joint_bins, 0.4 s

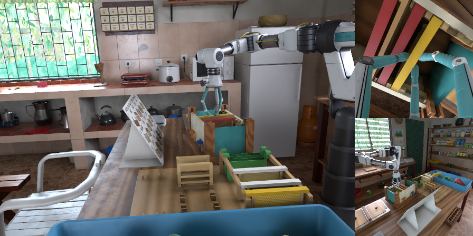R joints 84 92 -93 110 -92 80 -60, 369 -447 155, 2 3 -100, -21 -98 -3, 18, tips 0 -16 200, 12 9 199, -12 9 199. Torso joints 419. Base. Camera 1018 672 496, -36 -90 -26, -92 38 -4

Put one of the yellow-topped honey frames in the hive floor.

129 128 130 128 129 131 128 34 128 110 134 134 140 131 122 140 131 128 128 128 128
